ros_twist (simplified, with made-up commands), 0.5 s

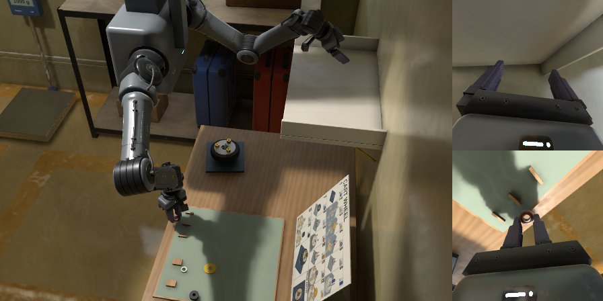R 114 -321 43, 0 0 -100, -56 -83 0, 26. L 662 243 462, 59 38 -71, -22 93 31, 94. Base. Camera 529 -1406 1459, -14 71 -69, 98 18 -2

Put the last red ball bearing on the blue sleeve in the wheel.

right_twist: {linear: {x: 0.040, y: 0.118, z: 0.090}, angular: {x: 0.01, y: -0.01, z: -0.67}}
right_gripper: {position: 0.017}
left_twist: {linear: {x: 0.000, y: 0.000, z: 0.000}, angular: {x: 0.00, y: 0.00, z: 0.00}}
left_gripper: {position: 0.094}
cmd_vel: {linear: {x: 0.000, y: 0.000}, angular: {z: 0.000}}
